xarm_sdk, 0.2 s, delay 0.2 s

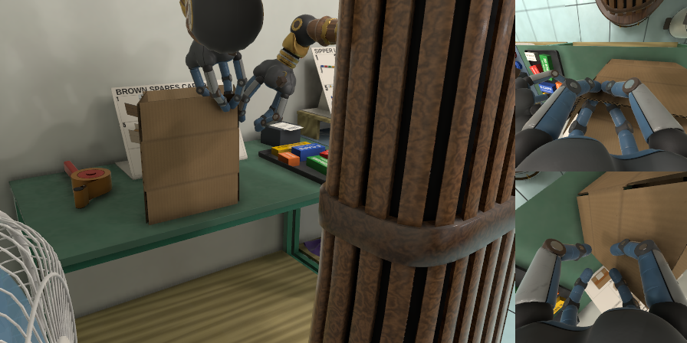R 547 -158 1011, 31 41 -86, 92 8 37, 56, tips 0 -38 179, 37 -1 179, 0 38 179, -38 0 179. L 477 -26 1081, -6 -28 -96, -64 75 -18, 7, tips 0 14 178, 13 0 177, 0 -13 177, -12 -1 177. Base. Camera -447 615 1296, 73 -59 -33, -62 -78 1
right.set_servo_cartesian([547.3, -157.7, 1010.9, 156.4, -20.5, 103.7])
right.set_gripper_position(243)
right.move_thumb(0.0, -37.8, 178.9)
right.move_index(37.1, -0.5, 178.6)
right.move_middle(-0.4, 37.6, 178.8)
right.move_ring(-37.9, 0.0, 178.9)
left.set_servo_cartesian([476.9, -25.9, 1080.5, -169.4, -12.7, -141.9])
left.set_gripper_position(30)
left.move_thumb(0.0, 13.7, 177.5)
left.move_index(13.0, 0.2, 177.5)
left.move_middle(-0.2, -12.9, 177.3)
left.move_ring(-12.4, -0.6, 176.9)
base.move(0.0, 0.0, 0.0)

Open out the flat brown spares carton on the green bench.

right.set_servo_cartesian([558.2, -145.1, 1016.5, 156.9, -22.3, 101.9])
right.set_gripper_position(245)
right.move_thumb(0.0, -37.4, 178.9)
right.move_index(38.2, 0.0, 179.4)
right.move_middle(-0.3, 38.0, 179.3)
right.move_ring(-38.2, 0.0, 179.4)
left.set_servo_cartesian([476.8, -26.0, 1079.7, -169.4, -12.7, -141.9])
left.set_gripper_position(0)
left.move_thumb(0.0, 10.4, 175.7)
left.move_index(6.9, -4.8, 174.2)
left.move_middle(2.8, -6.2, 173.6)
left.move_ring(-10.3, 2.3, 175.9)
